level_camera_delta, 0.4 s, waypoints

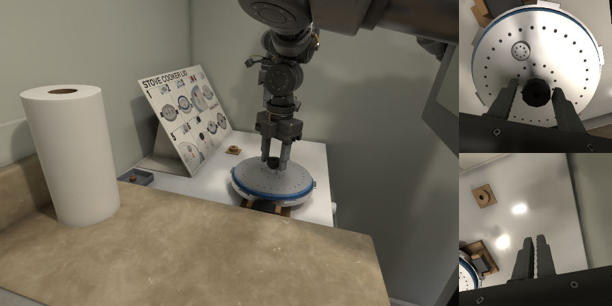R 143 231 917, 0 100 0, 38 0 92, 6. L 127 299 593, 0 100 0, 63 0 -78, 50. Base. Camera 391, 2 43 90, 100 -4 0

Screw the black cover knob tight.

R500500500500500500502 L500500500500410500500 B500500500
